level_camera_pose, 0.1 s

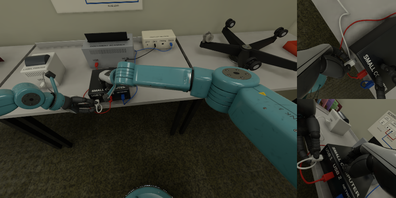R -182 414 383, -17 97 17, -69 -24 69, 19, tips 15 55 117, 21 89 125, 5 88 126. L -237 439 324, 87 32 38, 36 -93 -2, 3, tips 19 -55 118, 26 -75 126, 3 -70 123. Base. Head 0 52. Camera 495, 0 79 62, 100 0 0
R454603346483597517431476569019t500500500i500500500m500500500 L441610331587532538536407498003t500500500i500500500m500500500 B500500500 E500500

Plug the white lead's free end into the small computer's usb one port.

R454606346484597516431478569022t501497502 L441610332587532538536407499000t501480487i498516497m501513495
